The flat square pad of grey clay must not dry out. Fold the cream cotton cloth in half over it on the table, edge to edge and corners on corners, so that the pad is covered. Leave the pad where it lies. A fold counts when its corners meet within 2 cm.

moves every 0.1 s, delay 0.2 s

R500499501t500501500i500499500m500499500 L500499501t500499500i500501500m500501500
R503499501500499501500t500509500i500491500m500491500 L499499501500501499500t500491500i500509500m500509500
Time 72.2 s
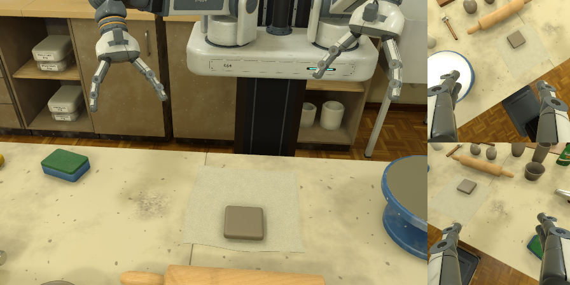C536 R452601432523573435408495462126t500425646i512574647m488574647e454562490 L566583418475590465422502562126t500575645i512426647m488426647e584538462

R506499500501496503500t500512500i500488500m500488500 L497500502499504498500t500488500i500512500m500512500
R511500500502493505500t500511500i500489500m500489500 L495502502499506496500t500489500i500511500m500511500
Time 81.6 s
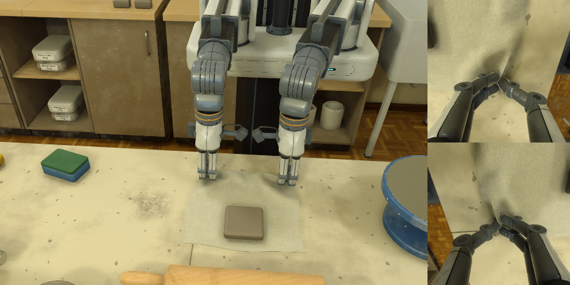C536 R496644423500600499491499400000t500493646i512510646m488507646e498583448 L539645419500600500510500600000t500509646i512494647m488494646e549583442

Rt500501499i500495500m500499500 Lt500493499m500505499
Ri500494500 Lt500492496i500506497m500506497
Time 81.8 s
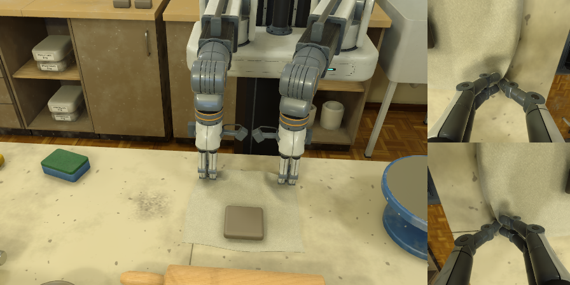C536 R496644423500600499491499400000t500494646i512508647m488507647e498582448 L539645419500600500510500600000t500509646i512495647m488495647e549582442

Ri500493499m500500499 Lt500482490i500514493m500514493
Rt500504499i500498499m500498499 Lt500474484i500521488m500521489
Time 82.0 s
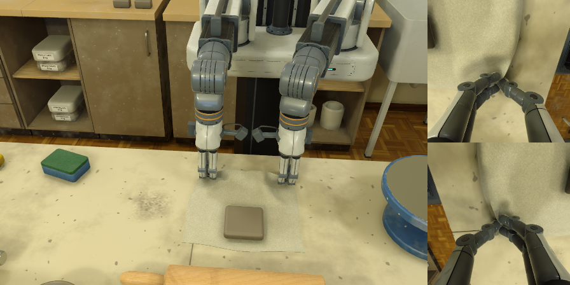C536 R496644423500600499491499400000t500494647i512507647m488507647e498582448 L539645419500600500510500600000t500508647i512495648m488495648e549582442

Rt500514494i500492495m500491496 Lt500473484i500521489m500521489
Rt500522488i500485492m500484493
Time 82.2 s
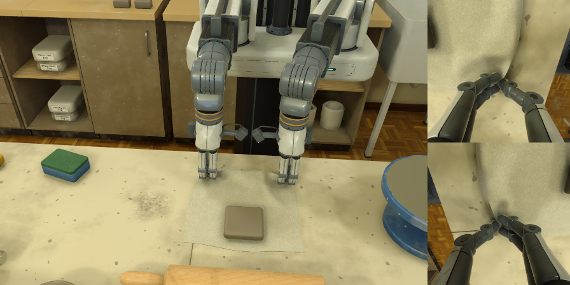C536 R496644423500600499491499400000t500493646i512505647m488507647e498582448 L539645419500600500510500600000t500507646i512497647m488496647e549582442

Rt500526484i500481489m500480490
hold
Ri500481490
hold
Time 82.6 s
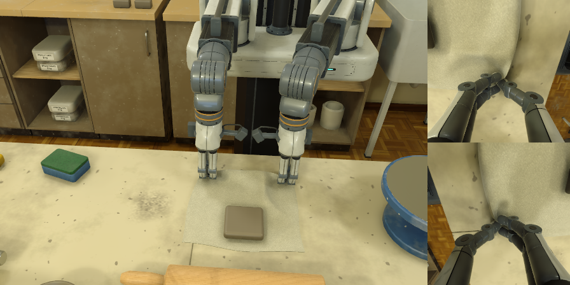C536 R496644423500600500491500400000t500495645i512505646m488505646e498583448 L539645419500600500510500600000t500507646i512497647m488497647e549582442

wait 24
Rm500482491
hold
hold
hold
hold
hold
hold
hold
R500495500498500499500 L500495500497500501500
R499488498495501499500 L500489498495500502500
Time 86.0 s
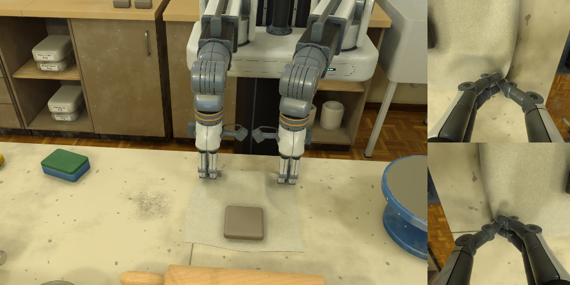C536 R496644423500600500491500400000t500495645i512505646m488504646e498583448 L539645419500600500510500600000t500507646i512497647m488497647e549582442

R499481494491501499500 L499481494491499503500
R498477489488500498500 L499477489489499504500
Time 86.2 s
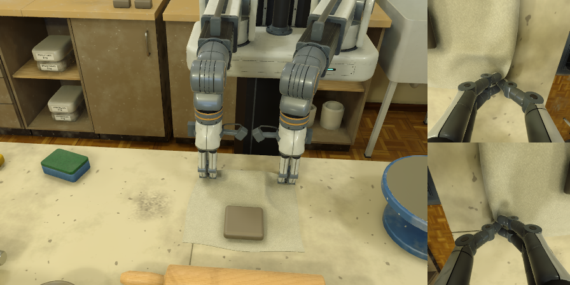C536 R496642423501600497490497401000t500495645i512505646m488504646e498581450 L539643418499600496510504599000t500507646i512497647m488497647e550581444

R497477482487500498500 L499476482488500505500
R496479479488501498500 L499479478488500505500
